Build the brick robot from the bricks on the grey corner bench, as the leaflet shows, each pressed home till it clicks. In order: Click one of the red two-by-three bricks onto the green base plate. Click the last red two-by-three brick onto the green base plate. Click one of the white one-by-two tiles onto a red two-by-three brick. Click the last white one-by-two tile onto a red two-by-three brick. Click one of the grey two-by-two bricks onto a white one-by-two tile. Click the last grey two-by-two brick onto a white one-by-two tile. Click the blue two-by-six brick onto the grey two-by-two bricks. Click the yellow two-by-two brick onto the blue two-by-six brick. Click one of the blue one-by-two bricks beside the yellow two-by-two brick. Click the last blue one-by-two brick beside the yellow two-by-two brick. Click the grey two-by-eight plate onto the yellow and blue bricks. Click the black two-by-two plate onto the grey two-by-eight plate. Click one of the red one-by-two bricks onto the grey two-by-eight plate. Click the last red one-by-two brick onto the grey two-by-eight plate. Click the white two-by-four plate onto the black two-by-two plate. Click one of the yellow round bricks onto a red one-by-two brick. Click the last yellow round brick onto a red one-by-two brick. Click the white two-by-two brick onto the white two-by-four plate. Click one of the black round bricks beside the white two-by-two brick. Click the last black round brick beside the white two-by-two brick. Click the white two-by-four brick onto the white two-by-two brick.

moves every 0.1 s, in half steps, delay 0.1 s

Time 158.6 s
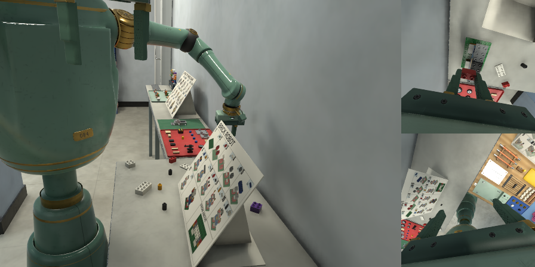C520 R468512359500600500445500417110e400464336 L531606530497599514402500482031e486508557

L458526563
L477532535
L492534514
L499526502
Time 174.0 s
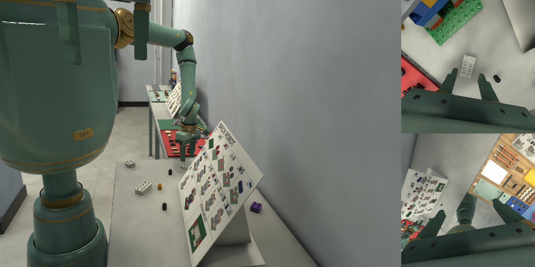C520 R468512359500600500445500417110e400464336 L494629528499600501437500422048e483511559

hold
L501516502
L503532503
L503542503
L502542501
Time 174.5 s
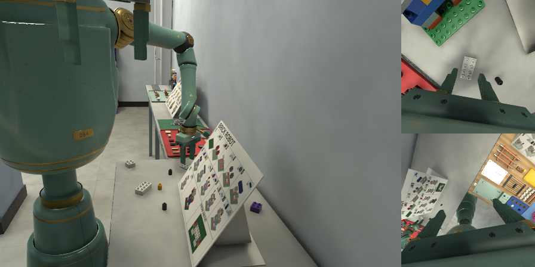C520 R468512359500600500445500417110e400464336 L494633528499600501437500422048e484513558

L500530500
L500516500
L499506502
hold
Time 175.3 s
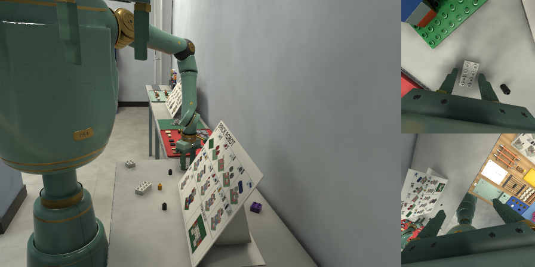C520 R468512359500600500445500417110e400464336 L495640528499600501437500422046e485519556

L498500499500500500490
L498500499500500500490
L500500500500500500490
hold
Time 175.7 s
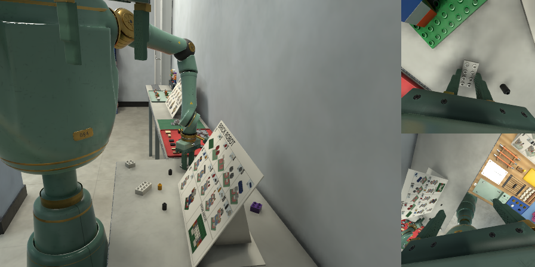C520 R468512359500600500445500417110e400464336 L495640528499600501437500422031e485519556

hold
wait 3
L500484500
L501468498
L500454500
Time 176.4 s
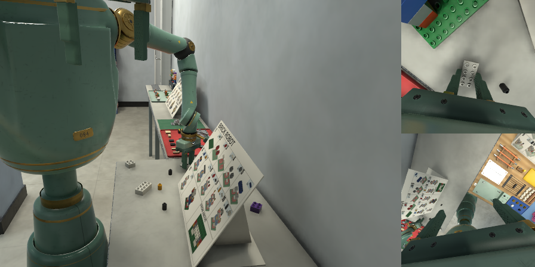C520 R468512359500600500445500417110e400464336 L495638528499600501437500423031e485518556

L498454499
L498470499
L498488499
hold
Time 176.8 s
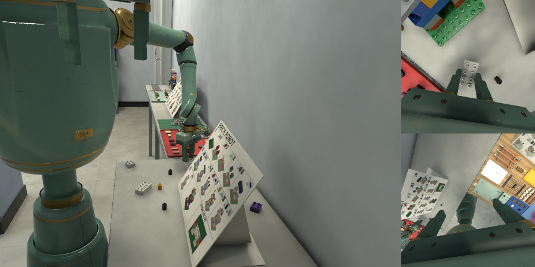C520 R468512359500600500445500417110e400464336 L494630528499600501437500422031e483512559

hold
hold
L506478500500508500500
L515456498500516500500
L533442495500526500500
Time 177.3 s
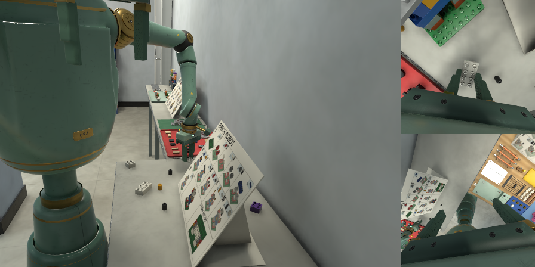C520 R468512359500600500445500417110e400464336 L496627528499600501434500425031e482508560

L548442493500534500500
L561448493499538502500
L564456494499538502500
L567462493500538500500
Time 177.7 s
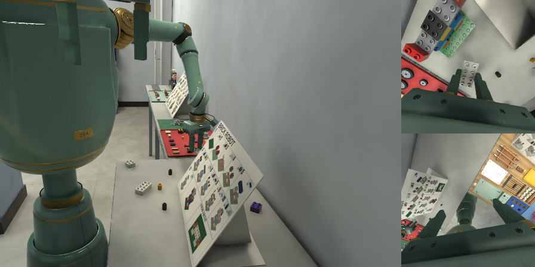C520 R468512359500600500445500417110e400464336 L506616526498600501418499443031e481503562

L569464493501538498500
L571466492500538500500
L572470490500538500500
L562488494500532500500
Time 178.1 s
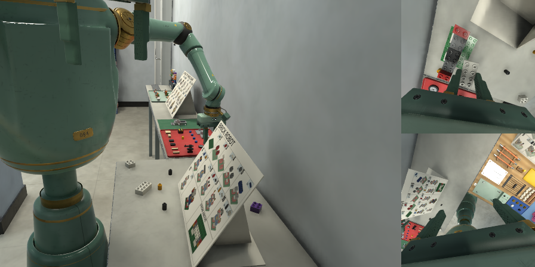C520 R468512359500600500445500417110e400464336 L518609525499600501407499464031e482504561

L549510496501522498500
L528526498501512498500
L511530499
L500524500
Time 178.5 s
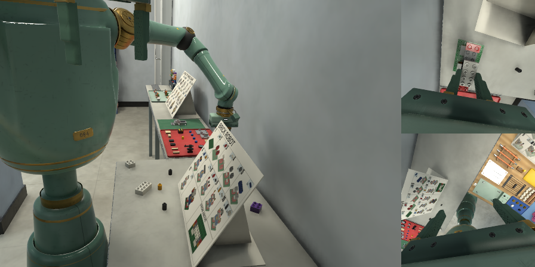C520 R468512359500600500445500417110e400464336 L529610524499600501402499481031e485509558

L499514502
L498506499
hold
hold
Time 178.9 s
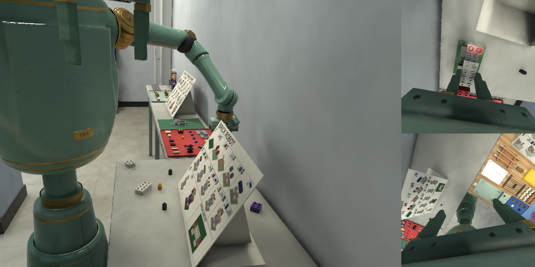C520 R468512359500600500445500417110e400464336 L529614524499600501402499481031e486511557

hold
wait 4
L500504500
L500510500
L503508497
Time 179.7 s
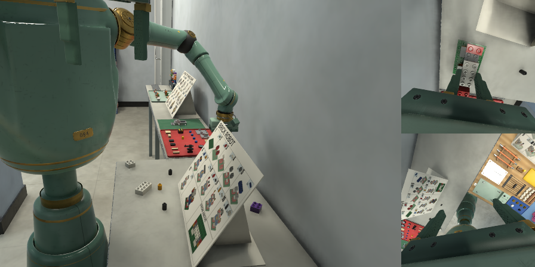C520 R468512359500600500445500417110e400464336 L529615524499600501402499481031e487512556

L504502495
L500502500
L496502507
hold
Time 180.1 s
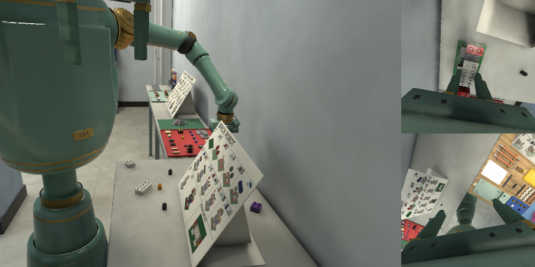C520 R468512359500600500445500417110e400464336 L529615524499600501402500481031e487512556

hold
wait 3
L498506501
L498510499
L498516499
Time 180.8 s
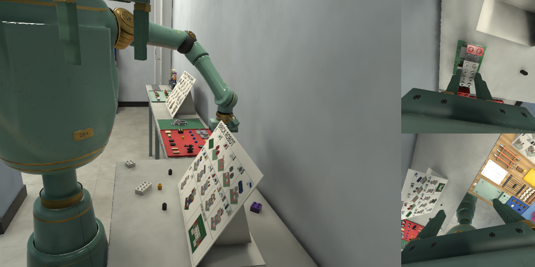C520 R468512359500600500445500417110e400464336 L529615524500600501402500481031e487512556

L498518499
hold
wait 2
L498514499
hold
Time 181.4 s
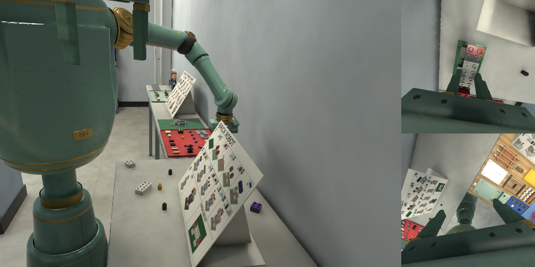C520 R468512359500600500445500417110e400464336 L529616524500600502402500481031e487512556

hold
L498506499
L498500499499500502517
L498498499
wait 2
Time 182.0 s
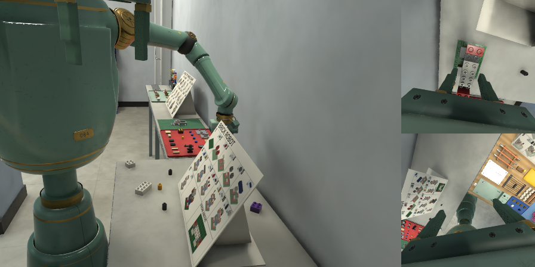C520 R468512359500600500445500417110e400464336 L529616524499600501402499481048e487512556

L500494500
L500478500
L500458500500492500500
L500446506500470500500
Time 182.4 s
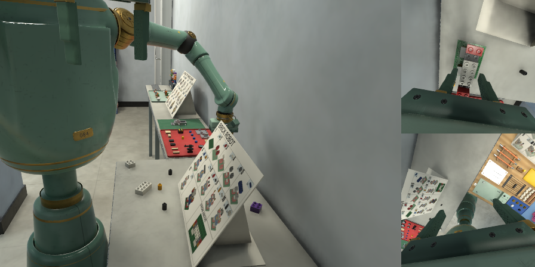C520 R468512359500600500445500417110e400464336 L529613524499600501402499481048e486509557

L503448511500448500484
L503460524500436500500
L504474535500434500500
L505488539500434500500
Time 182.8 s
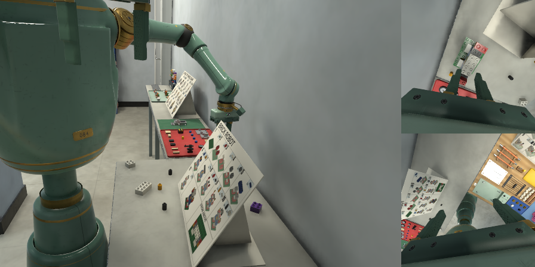C520 R468512359500600500445500417110e400464336 L530603527499600501416500446032e483503560

L505498539500434500500
L503506539500434500500
L504510537500434500500
L504512537500434500500
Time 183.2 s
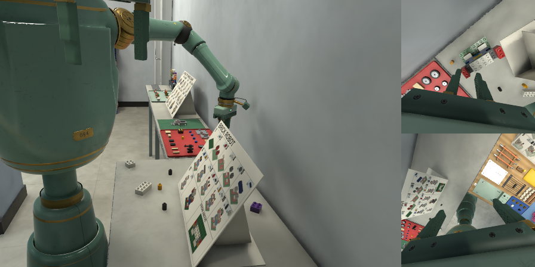C520 R468512359500600500445500417110e400464336 L531603535498600500451499413032e482502561

L504512535500434500500
L504516535500434500500
L505518533500434500500
L501520532500434500500
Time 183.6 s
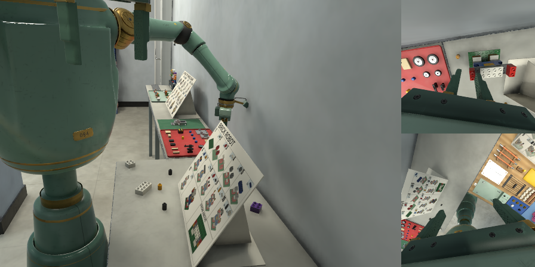C520 R468512359500600500445500417110e400464336 L532606542498600499491499400032e482503561

L502522530500434500500
L503526526500434500500
L502532521501434498500
L501538517501434498500
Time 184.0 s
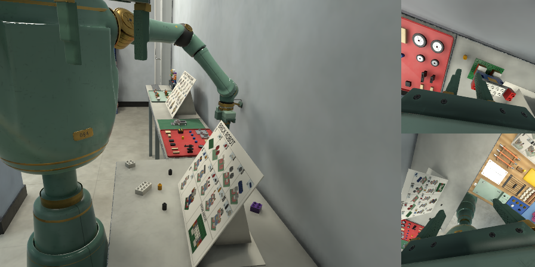C520 R468512359500600500445500417110e400464336 L533611548498600498539499408032e483505560

L502542513500434500500
L502546509500436500500
L500550506500440500500e518534480
L499546504502462501500
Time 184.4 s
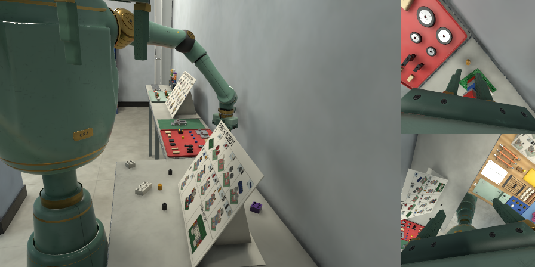C520 R468512359500600500445500417110e400464336 L534621552499600498581499441032e486514556

L502534501501486498500
L498520501
hold
hold
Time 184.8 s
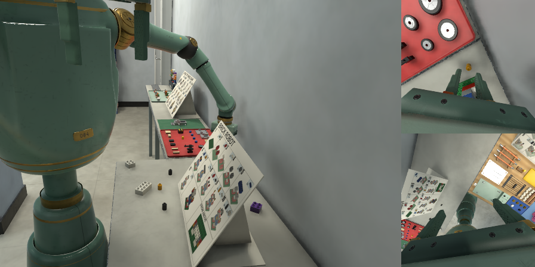C520 R468512359500600500445500417110e400464336 L534627552500600498587499451032e488517554

hold
hold
L500518500
L501536498
L502546499
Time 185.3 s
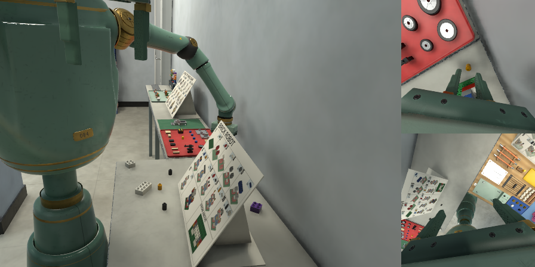C520 R468512359500600500445500417110e400464336 L534629552500600498587499450032e488518554

L502542499
L500532500
L498518501
hold
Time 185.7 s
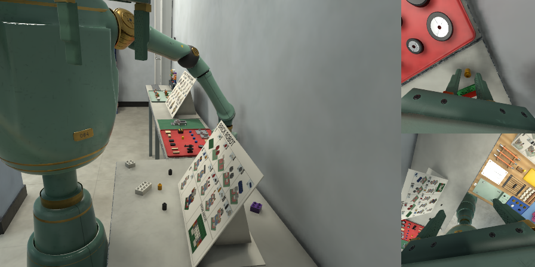C520 R468512359500600500445500417110e400464336 L534637551500600498587499450032e489526549

L498502499
hold
L500500500500500500468
hold
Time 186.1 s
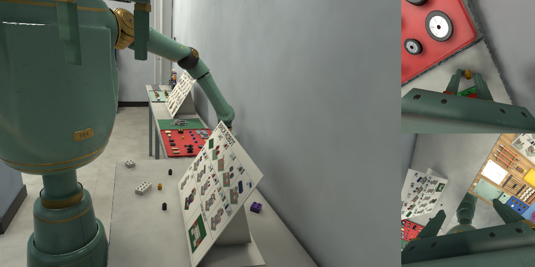C520 R468512359500600500445500417110e400464336 L534638552500600498587499450032e489526549

hold
hold
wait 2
L498484499
L498468501
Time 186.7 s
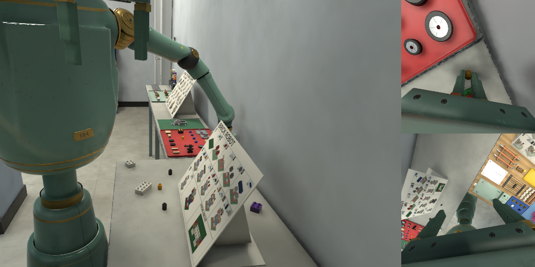C520 R468512359500600500445500417110e400464336 L534638552500600498587499450014e490527549

L498456501
L498454499
L500470500
hold
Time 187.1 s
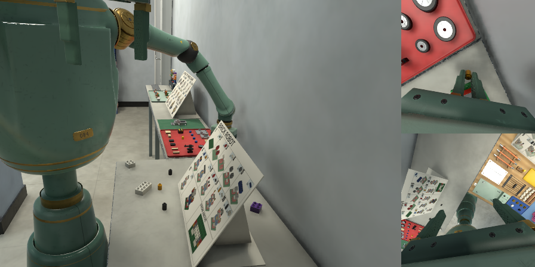C520 R468512359500600500445500417110e400464336 L534631552500600498587499450014e488519553

L500500500
hold
hold
L498470499
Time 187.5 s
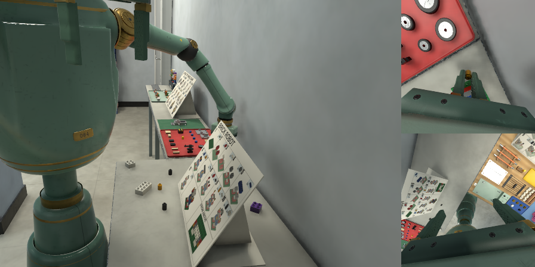C520 R468512359500600500445500417110e400464336 L534629552500600498587499450014e488519553

L500440500
L500412500
L499404498499504502500
L495420488499524502500
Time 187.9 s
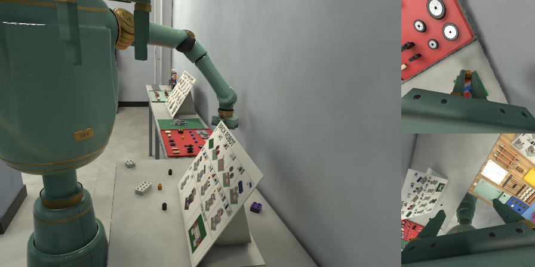C520 R468512359500600500445500417110e400464336 L534616552500600498587499450014e485511558

L492446477500546500500
L489472467500562500500
L486488464499568502500
L484496462499570502500
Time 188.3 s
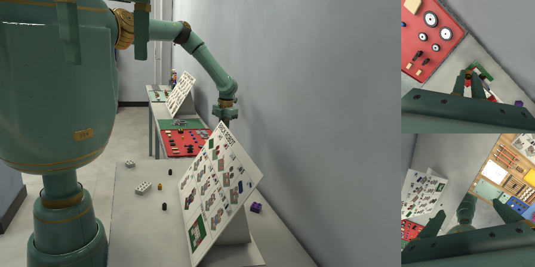C520 R468512359500600500445500417110e400464336 L532606545499600499559499420014e481502562

L486500462500568500500
L487508467500556500500
L490518476500542500500
L495518488500522500500
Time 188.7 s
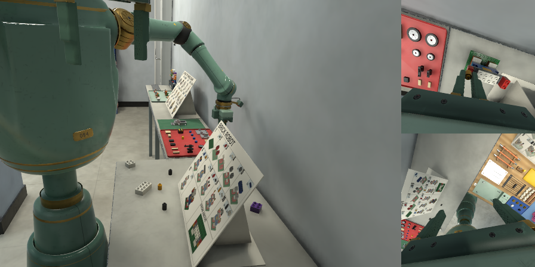C520 R468512359500600500445500417110e400464336 L529608539499600499522500402014e481503561

L499512498500508500500
hold
L498502499
hold
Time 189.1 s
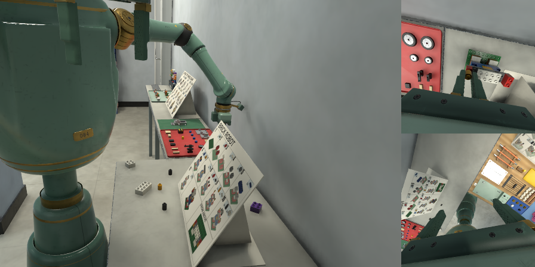C520 R468512359500600500445500417110e400464336 L529610538499600499518500402014e482504561

hold
L500498500
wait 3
L502504501
L504508499
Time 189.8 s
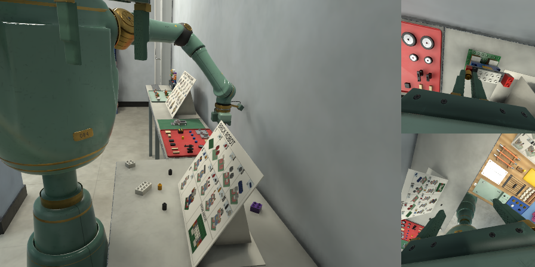C520 R468512359500600500445500417110e400464336 L529610538499600499518500402014e482504561

L500506500
L494502500
L498502501
L506504500
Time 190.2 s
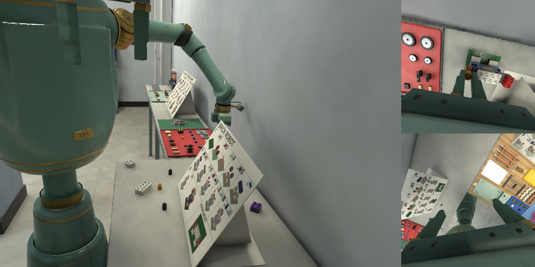C520 R468512359500600500445500417110e400464336 L529610538499600499518499402014e482505560

hold
hold
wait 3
L500504500
L502508501
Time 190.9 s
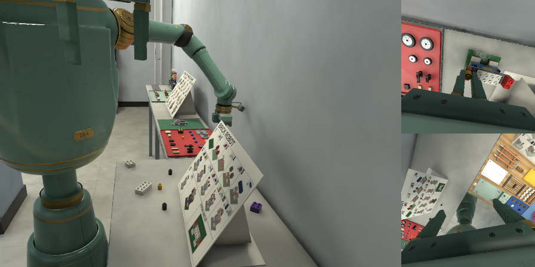C520 R468512359500600500445500417110e400464336 L530611538498600499518500402014e483506560

L499510502
L499508502
L499508502
hold
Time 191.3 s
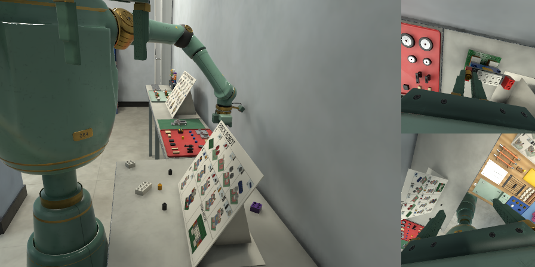C520 R468512359500600500445500417110e400464336 L530611538499600499518499402014e483506560

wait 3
L500504500
L500500500500500500517
hold
L499498502
hold
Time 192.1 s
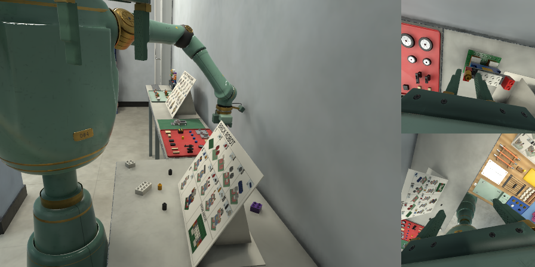C520 R468512359500600500445500417110e400464336 L530612538498600499518499402031e483506560

L498494499
L500478500
L497460497
L479458481500506500500
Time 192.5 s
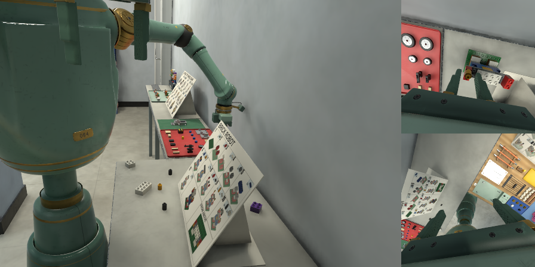C520 R468512359500600500445500417110e400464336 L530610538499600499518499402031e482505560

L459470463500512500500
L441494445500516500500
L428514433500520500500
L424522427499524502500
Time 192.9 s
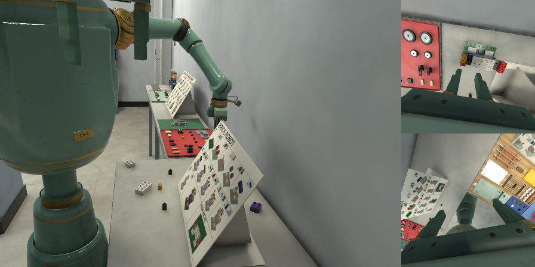C520 R468512359500600500445500417110e400464336 L521604529499600500510500400031e479500562

L422522425499526502500
L424522425500528500500
L424524427500528500500
L425526430498528499500
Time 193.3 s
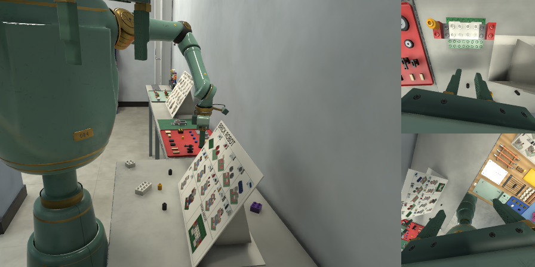C520 R468512359500600500445500417110e400464336 L507609516499600500493500400031e481503561

L425526430499528502500
L423528429499528502500
L424530427500528500500e530562461
L424530425500526500500
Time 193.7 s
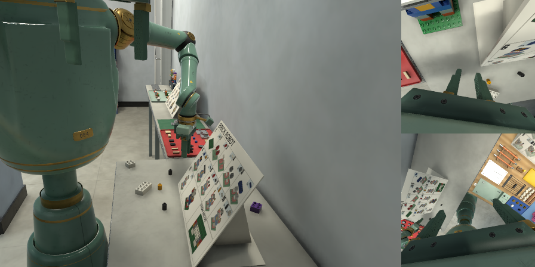C520 R468512359500600500445500417110e400464336 L489615499498600500470499405031e487517554

L430530427500524500500
L435536439500520500500
L448536451498516499500
L466534469499512502500
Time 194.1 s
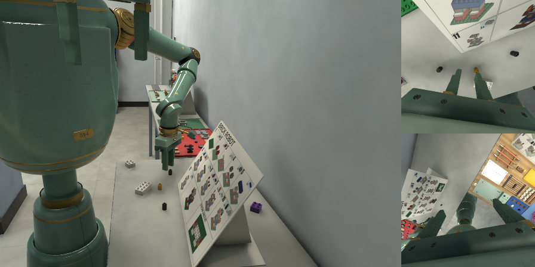C520 R468512359500600500445500417110e400464336 L476621486499600500456500410031e491529546

L481530486499508502500
L491518495500504500500
hold
hold
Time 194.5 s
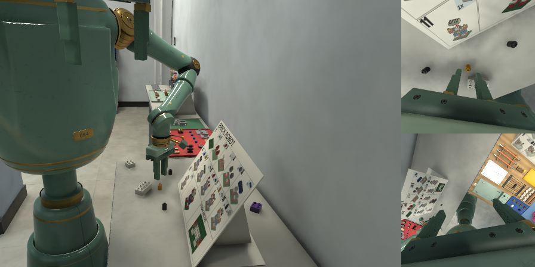C520 R468512359500600500445500417110e400464336 L471627482498600500450500413031e491536541

hold
hold
L498518501
L497536503
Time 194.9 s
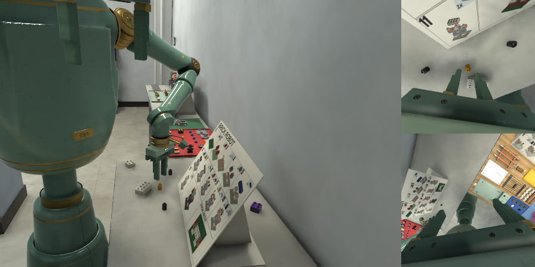C520 R468512359500600500445500417110e400464336 L471628482498600500451500413031e491536541

L497546503
L498544501
L498532501
L498518499
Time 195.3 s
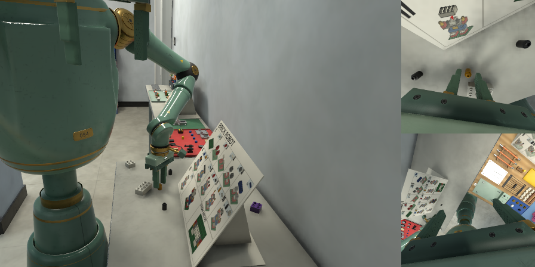C520 R468512359500600500445500417110e400464336 L470637482498600501451500413031e490540539

L500508500
hold
hold
L500498500500500500468
hold
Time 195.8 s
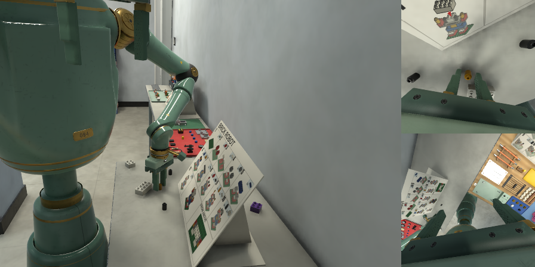C520 R468512359500600500445500417110e400464336 L470639482498600500451500413031e489542538

hold
hold
hold
hold
L500484500
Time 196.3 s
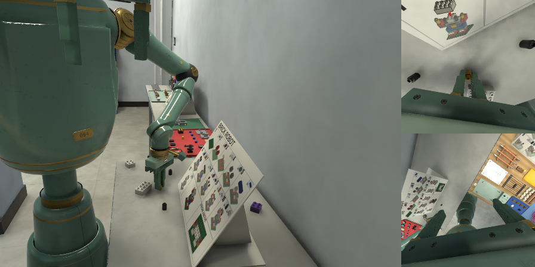C520 R468512359500600500445500417110e400464336 L470639482498600500451500413014e490542538

L501466498
L500454500
L498456501
L498472501
